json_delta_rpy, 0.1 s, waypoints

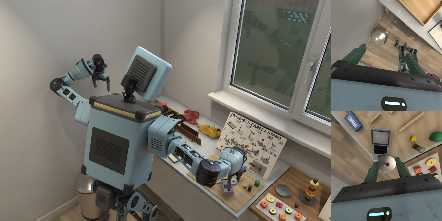R 188 -622 134, -1 -1 -100, 76 -65 0, 47. L 333 420 405, 0 1 -100, 1 -100 -1, 110. Base. Camera -996 -820 1370, 73 40 -55, 48 -88 0

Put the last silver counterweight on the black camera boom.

{"right": {"position": {"x": 20.5, "y": 41.5, "z": 24.8}, "rotation": {"roll": 0.2, "pitch": 0.3, "yaw": 2.5}, "grip": 0.34}, "left": {"position": {"x": 0.1, "y": -0.3, "z": -0.1}, "rotation": {"roll": -0.6, "pitch": 0.1, "yaw": -0.4}}, "base": {"forward": 0.1, "left": 0.0, "turn_left": 0.0}}
